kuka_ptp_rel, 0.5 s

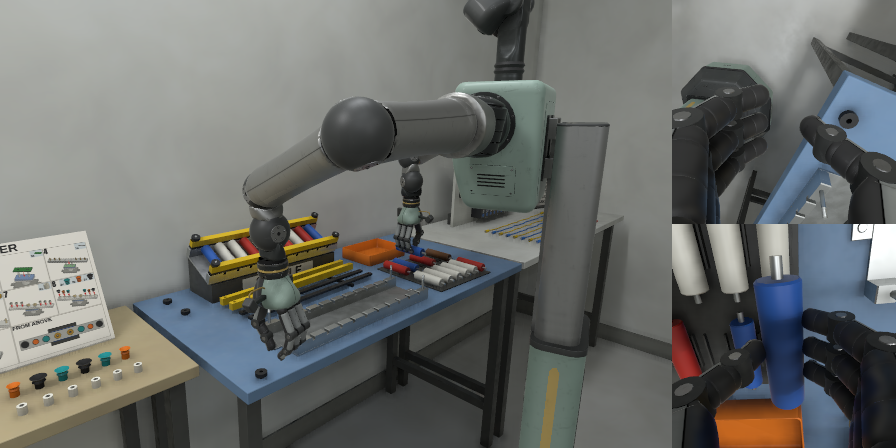R joints 88 66 -113 120 -71 -13 70, 391 -347 123, -1 -4 -100, 32 94 -5, 26, tips 0 -22 144, 23 21 146, 0 21 146, -23 21 146. L joints 99 82 -122 110 -70 -5 -63, 366 471 130, -6 -1 -100, 100 0 -6, 24, tips 0 22 145, 23 -20 147, 0 -20 147, -23 -20 147. Torso joints 891. Base. Camera -136 1150 579, 47 -85 -23, -87 -49 0

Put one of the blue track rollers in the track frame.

R: PTP_REL {A1 5.09, A2 -27.75, A3 -8.43, A4 4.17, A5 -1.34, A6 1.67, A7 30.42}
R: GRIP(11.0)
L: PTP_REL {A1 0.02, A2 0.09, A3 -0.05, A4 0.10, A5 0.04, A6 -0.07, A7 0.00}
L: GRIP(24.5)
